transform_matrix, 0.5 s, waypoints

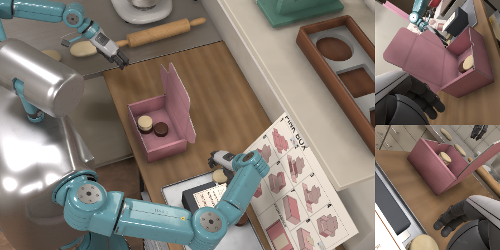R 508 -223 955, 0 0 -100, -5 100 0, 66, tips 15 6 125, 21 88 125, 4 87 125. L 408 291 1061, 30 -6 -95, -35 92 -17, 36, tips 15 -21 124, 21 -72 125, 4 -72 125. Base. Camera -64 -740 2353, 35 44 -83, 83 -55 6
right matrix: -0.999 -0.047 0.002 0.508 -0.047 0.999 0.002 -0.223 -0.002 0.001 -1.000 0.955; gripper: 0.066; thumb: 0.015 0.006 0.125; index: 0.021 0.088 0.125; middle: 0.004 0.087 0.125
left matrix: -0.888 -0.349 0.298 0.408 -0.383 0.922 -0.062 0.291 -0.253 -0.169 -0.952 1.061; gripper: 0.036; thumb: 0.015 -0.021 0.124; index: 0.021 -0.072 0.125; middle: 0.004 -0.072 0.125
base: 0.000 0.000 0.000

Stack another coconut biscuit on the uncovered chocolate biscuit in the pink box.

right matrix: -0.999 -0.047 0.003 0.507 -0.047 0.999 0.000 -0.223 -0.003 0.000 -1.000 0.936; index: 0.021 0.087 0.125
left matrix: -0.888 -0.349 0.298 0.409 -0.383 0.922 -0.062 0.291 -0.253 -0.170 -0.952 1.061; index: 0.022 -0.073 0.126; middle: 0.004 -0.073 0.125
